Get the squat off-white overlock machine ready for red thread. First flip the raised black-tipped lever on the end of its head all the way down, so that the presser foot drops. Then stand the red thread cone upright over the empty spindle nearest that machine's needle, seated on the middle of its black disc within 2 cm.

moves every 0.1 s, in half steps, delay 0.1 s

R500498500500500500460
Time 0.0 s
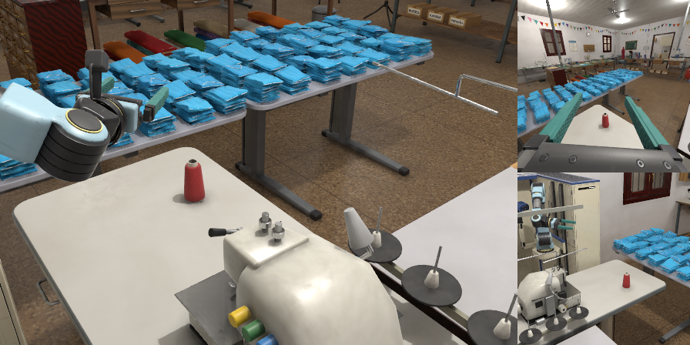C531 R453576439510509599599513489080e366534365

R507502501499506501460
R518508504497516503460
R530510504496526504460
R535512504494532506460
R538516504494536509460
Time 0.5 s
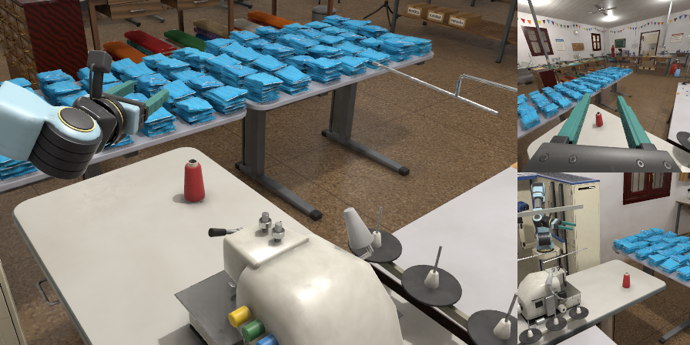C531 R458578440523511597596515475045e364534364

R538518501493536510460
R537518499492536511500
R535518498492536511500
R532518495492534511500
R532520492492534511500
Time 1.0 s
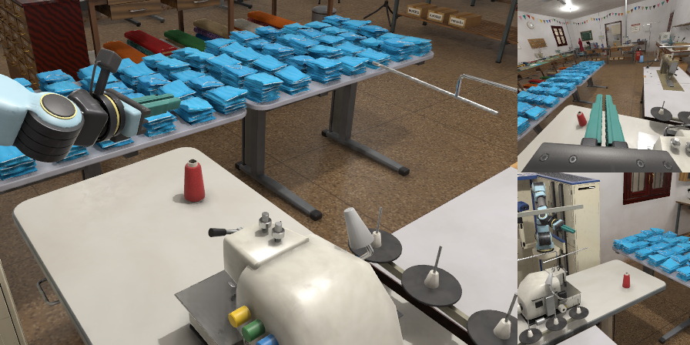C531 R468583440552521583580521445000e358534363

R530522492492534514500
R527524493492534514500
R523524491492534514500
R518524490492532517500
R515524490492532517500
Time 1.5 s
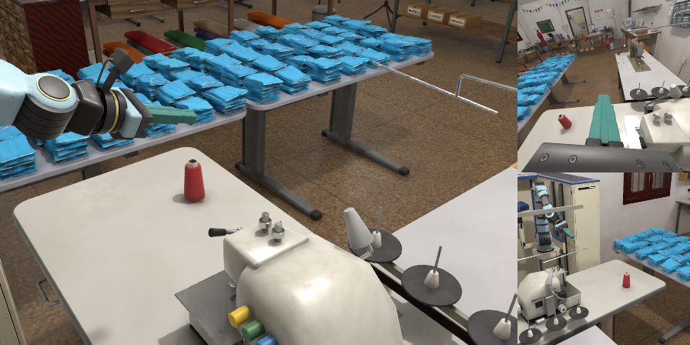C531 R476591438572537559553526419000e356534364

R515526490492532517500
R511528489490530519500e524500495
R507526487490530519500e527500495
R501530490490530521500
R501528487492530520500
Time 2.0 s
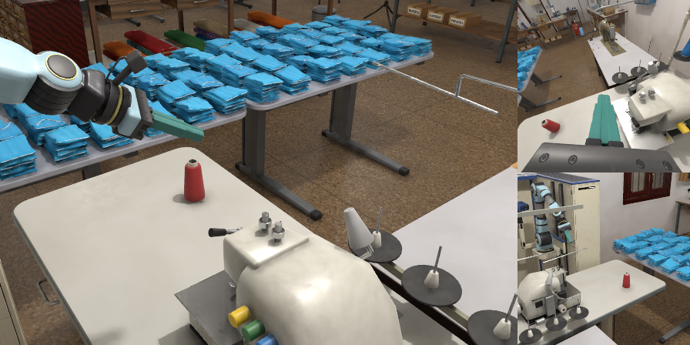C531 R479598436577552537526526407000e360534364

R498528487490528521500
R496528487490528521500
R490528490490528521500
R487528490489528523500
R487524490489526523500
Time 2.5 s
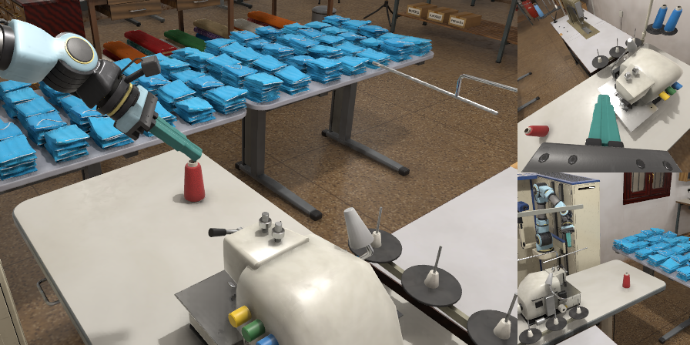C531 R477606433571570511495520402000e367534369

R486524492490526524500
R483524492490526524500
R480522492490524524500
R479518493490522521500
R482514493492520520500
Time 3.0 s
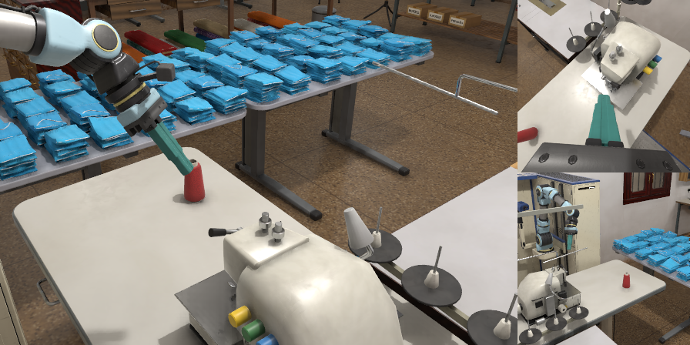C531 R473612430553584489469508405000e375535377

R487508496495514514500
R491506497496510510500
hold
R499500499
hold
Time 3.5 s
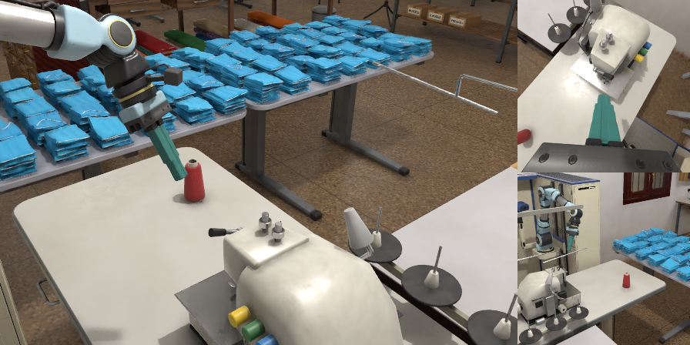C531 R470615430543588481460500409000e380537381

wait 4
R499498499
hold
hold
R503502497
R520516486
R539534474
R550546468
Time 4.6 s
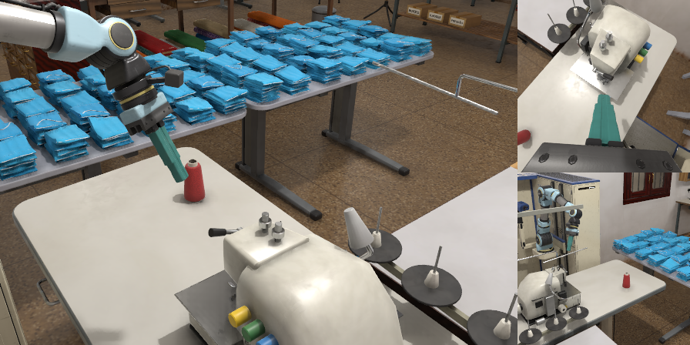C531 R472616429543588481460500408000e381537381

R553550468
R546548470
R535546475500500500500
R520542486
R508540491
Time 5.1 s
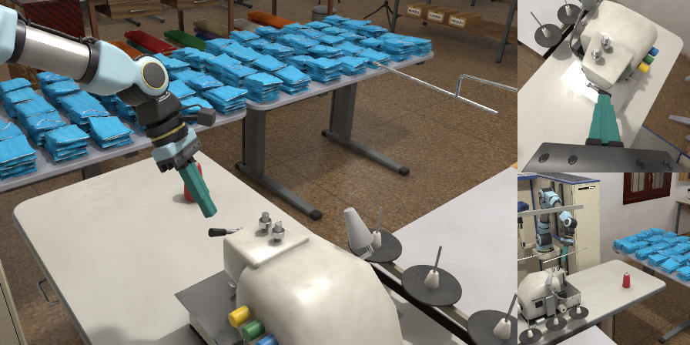C531 R484629421543588481460500409000e389540384

R501540496
R503542497
R503544497
R500538500
R501532501
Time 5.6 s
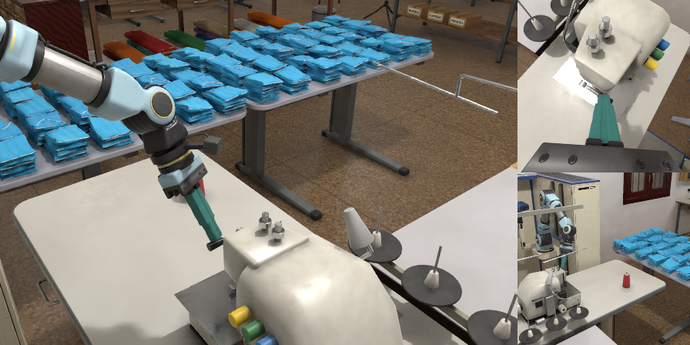C531 R485641420543588481459500409000e394541387

R501528501
R501524501
R501520501
R501512501
R500510500
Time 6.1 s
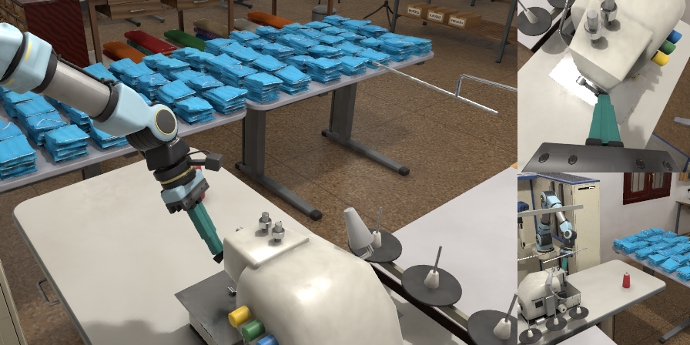C531 R486648420544588481459500409000e397543389

hold
hold
R486488512500500503540
R474468527500500503540
R471460547501494499540
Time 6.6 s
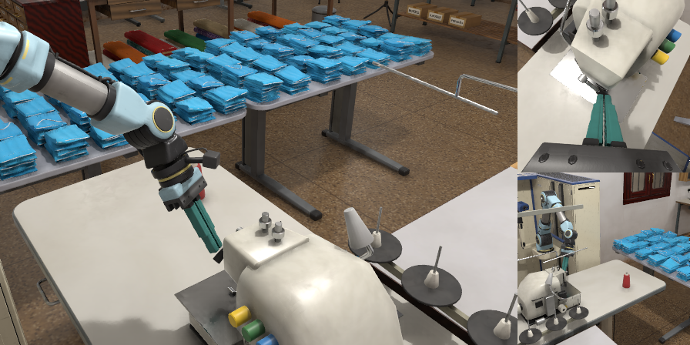C531 R484646422543588481459500409007e396543389

R475468565501486496540
R486488584501478493540
R493508599501470490540e513510524
R496518608503466489540e517514528
R496518605504468487533e520516528
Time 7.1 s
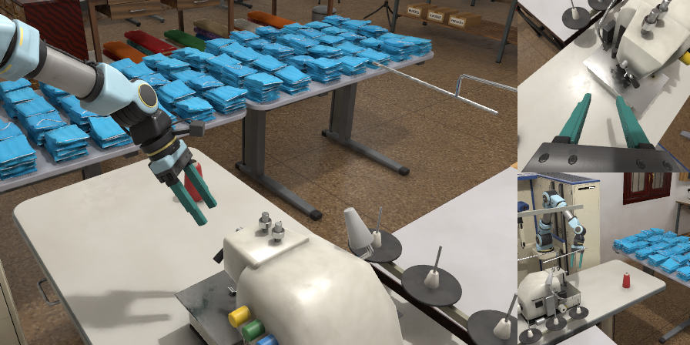C531 R480643443552585491477503403052e394543392

R489520603504466487500e519518529
R486520598504466487500e519518527
R482520596503466486500e519518527
R477518595503466486500e519518527
R470518591504466487500e517518525
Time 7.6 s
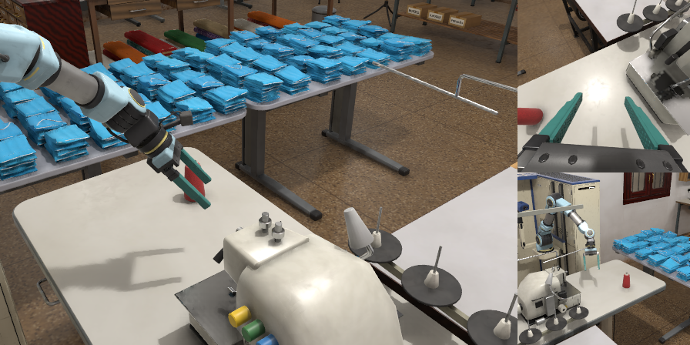C531 R477648471561578510509506401080e399548400

R466520590503466489500e522520521
R463520584503466489500e517520522
R460518581504466487500e519520521
R452518578504466487500e516520521
R450520574504466487500e520522520
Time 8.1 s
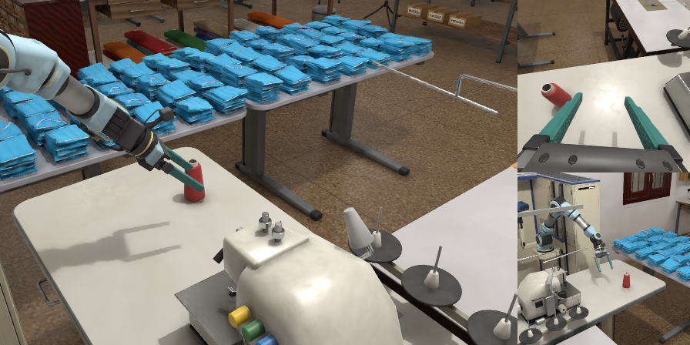C531 R467654495563571532540505409080e404553407

R444518572504466487500e519522521
R443518564503468489500
R446516556503470491500
R457512544503476491500e523522511
R471508530503484494500e526520505
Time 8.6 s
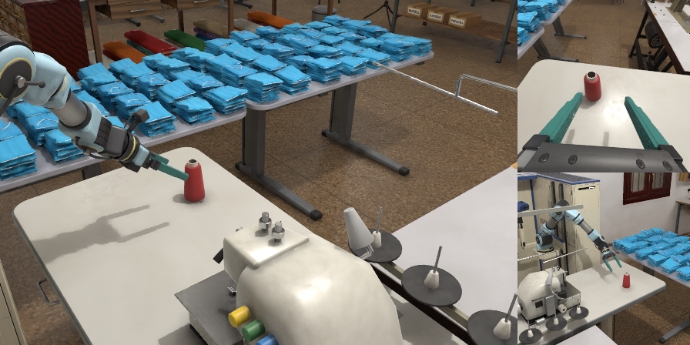C531 R453659513558563551565501424080e408559413

R482504519501490496500e513512504
R490500507
hold
R500498500
hold
R501500501
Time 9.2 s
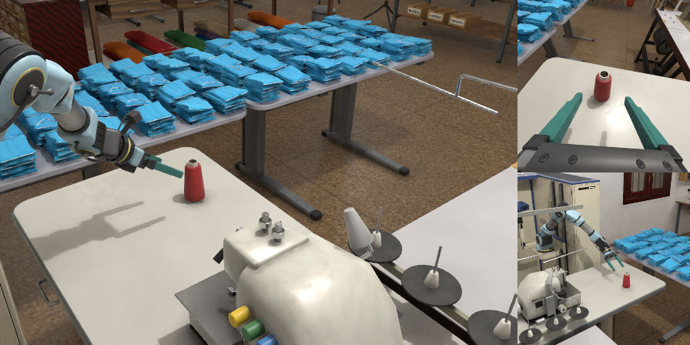C531 R449660517557561555570499429080e411562414

R516514515
R532528531
R539540538
R540540539
R540540539
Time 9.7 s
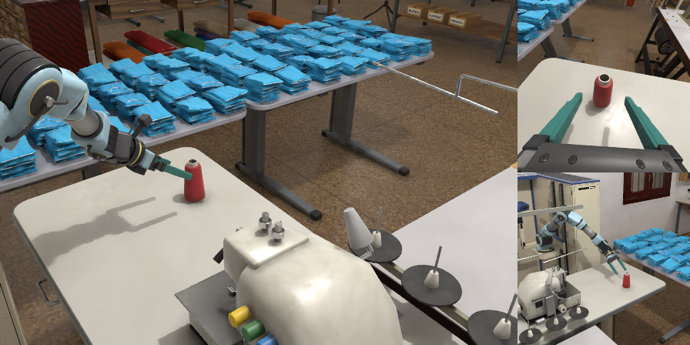C531 R455666522556562555570500429080e415569419

R536536538
R534536533e529552522
R530532529e534552514
R523524519e526540508
R514514514
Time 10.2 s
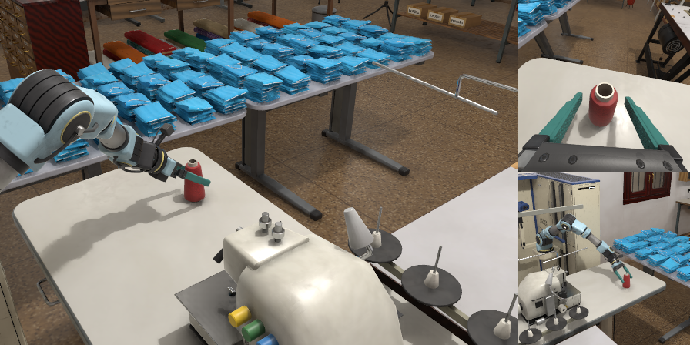C531 R465676532556562555570499429080e423583426

R506504506
hold
hold
hold
R500498500500500500460
R500498500500500500460
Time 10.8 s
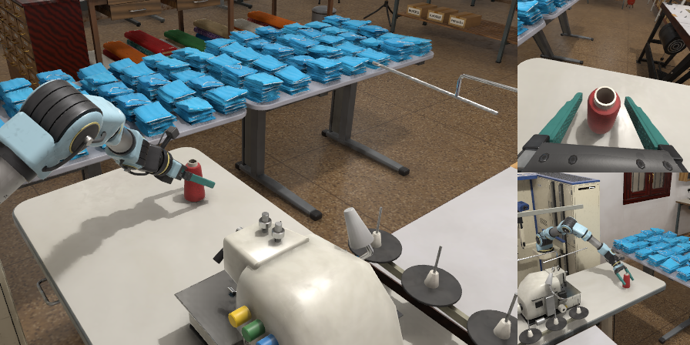C531 R467679534556562555570500429080e424586427

R499498499500500500460
hold
R500498497500500500460
R501498499500500500460
R500498500500500500460
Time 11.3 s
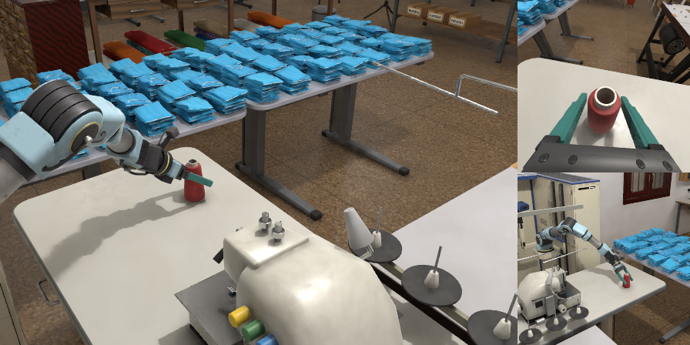C531 R467679534556562555570499429059e424586427

R499498499500500500460
R499498499501500501490
R499498499501500501490
R500494500500500500490
R500474500
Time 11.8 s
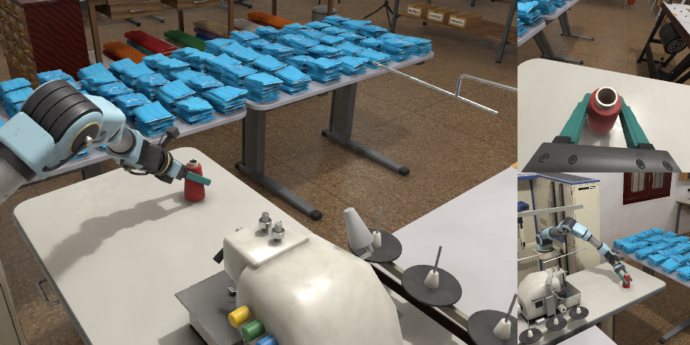C531 R467678534556562555570500429047e425586427

R503448497
R508436489
R519434477500504500500
R538436461500510500500
R553438445500516500500
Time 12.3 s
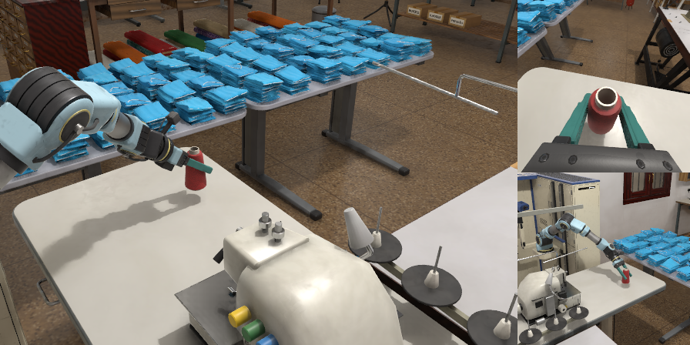C531 R469666532557562554569500428047e422579423

R561444437500518500500
R561448437500518500500
R553454445500516500500
R542462454500512500500
R529474467500510500500
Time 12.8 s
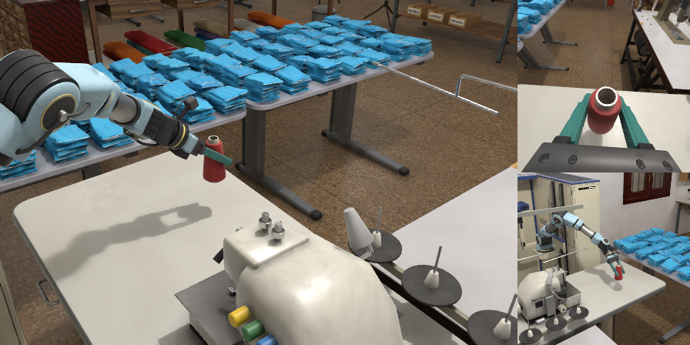C531 R485651515565562545557500418047e422568411

R518482481
R508492491
hold
R499498499
hold
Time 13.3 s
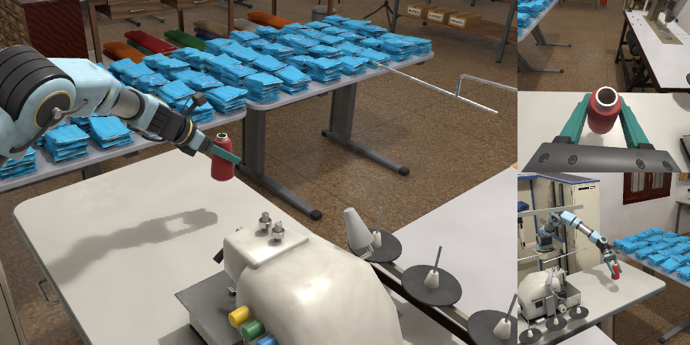C531 R489649512566562543554500416047e422567409

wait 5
R521486484500508500500
R543474467500514500500
R559466454500518500500
R569460447500522500500
R573458442500522500500
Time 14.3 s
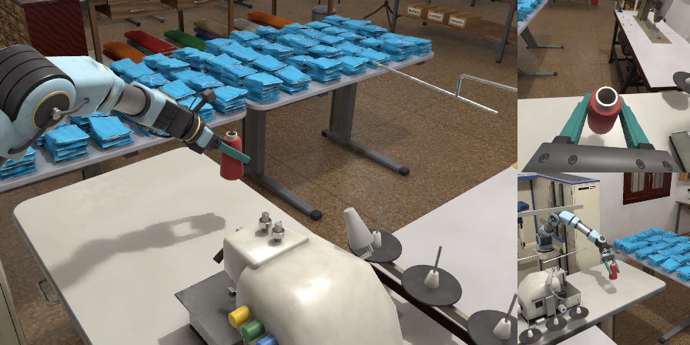C531 R497644506570562537546500411047e423566407

R571460444499522499500
R574458444500524497500
R574460444501524499500
R571460444500522500500
R566462447500520500500
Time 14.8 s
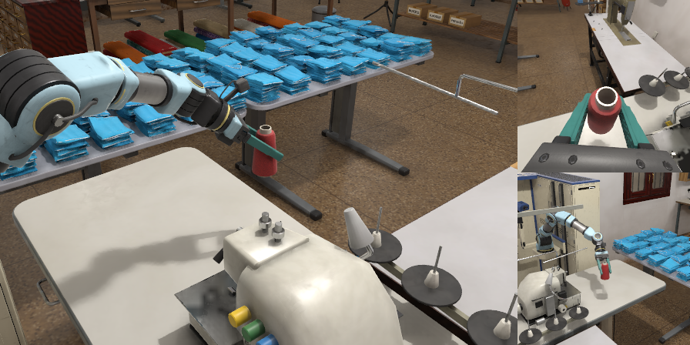C531 R517633490576561521526500404047e426567403

R557466455500518500500
R548472463499516499500
R529480476499510499500
R518486484501506499500
hold
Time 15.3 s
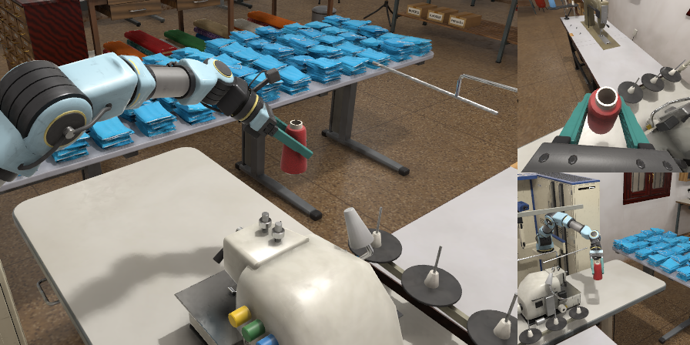C531 R531626479578562509512500401047e430570402

hold
R499498499
hold
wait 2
R528498483
R556498465
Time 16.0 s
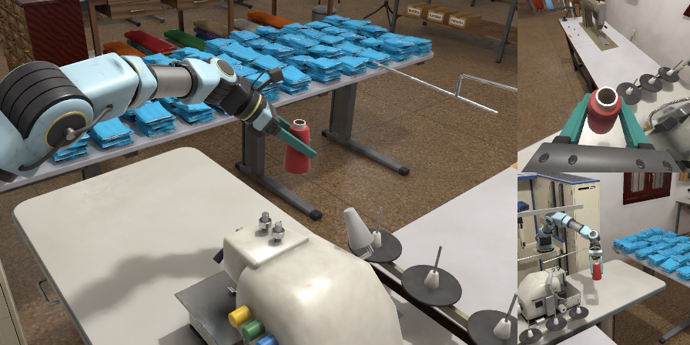C531 R532625478579561508510500401047e430570402

R578498451
R585494446
R591496444
R587496448
R576496454
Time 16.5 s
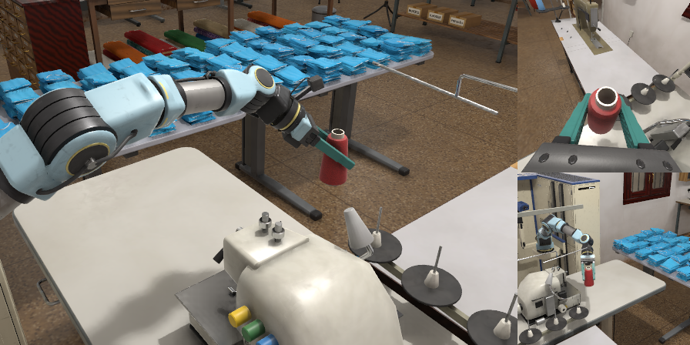C531 R552625466578562508510500401047e440579397

R563496458
R549496470
R542498474
R536506477
R531516480
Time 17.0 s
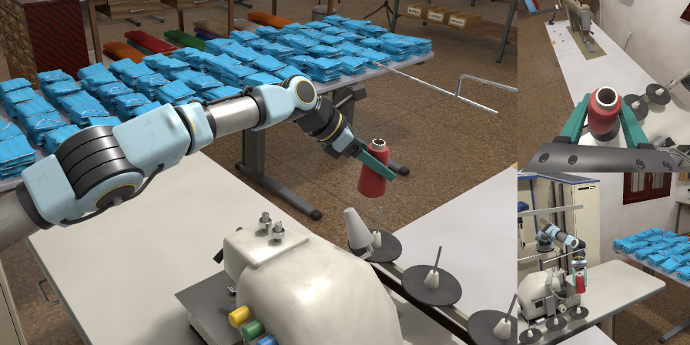C531 R570625455578562508510500401047e448594397

R517528488
R506536494
R500546497
R499554499
R499558501
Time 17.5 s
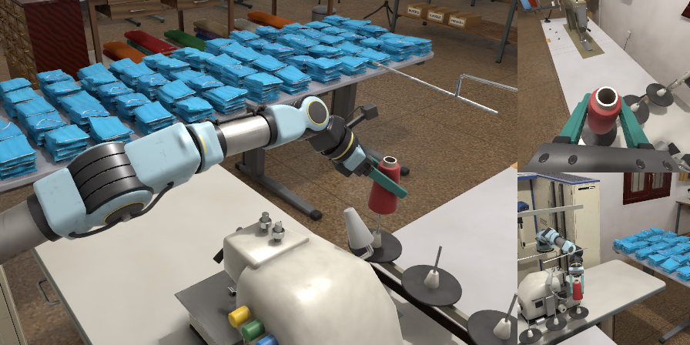C531 R574634453579561508510500401047e450597396

R497558500
R497556500
R499550499
R499540499
R499526499
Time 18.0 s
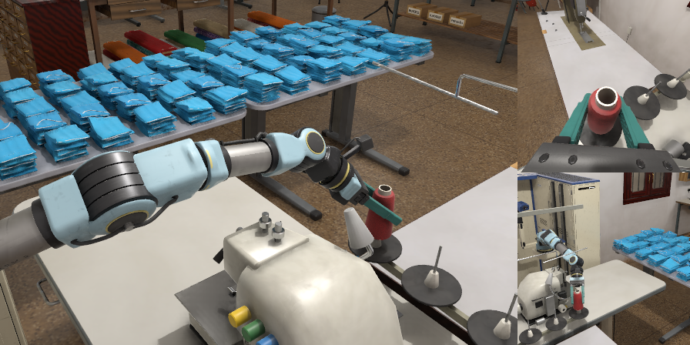C531 R574650453579561508510500401047e452600395

R499518499
R497514500
R499506501
hold
hold
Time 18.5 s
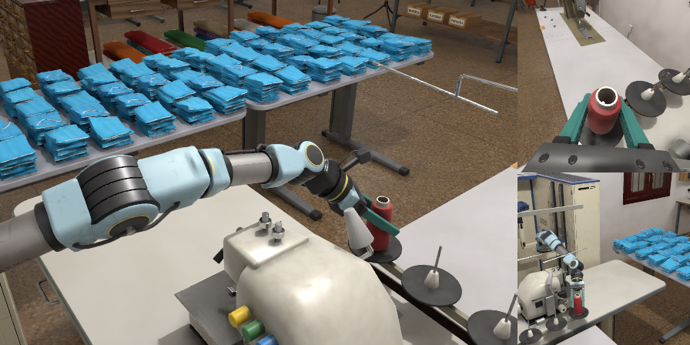C531 R574655453579561508510500401047e452602395

R499500499500500500533
hold
hold
hold
hold
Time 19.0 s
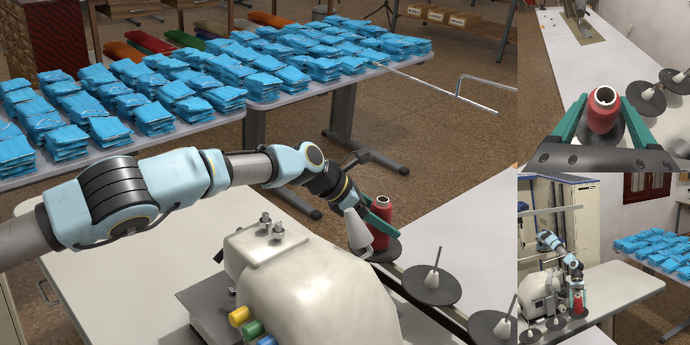C531 R574656453579561508510500401065e452602395

hold
R497494500e494492506
R479478499
R457462495
R442446491
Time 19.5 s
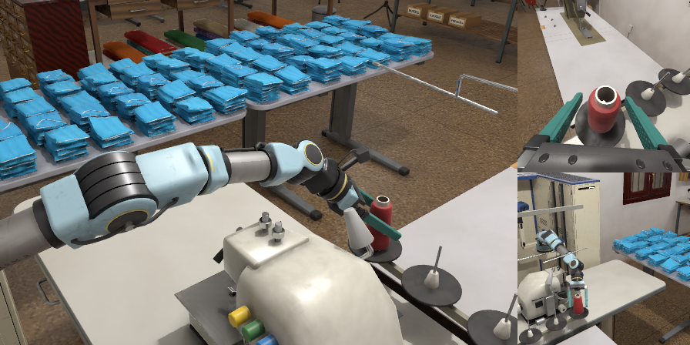C531 R572654453579561508511500401080e451599395

R432440493
R431436491
R435442490
R443450492
R455458495
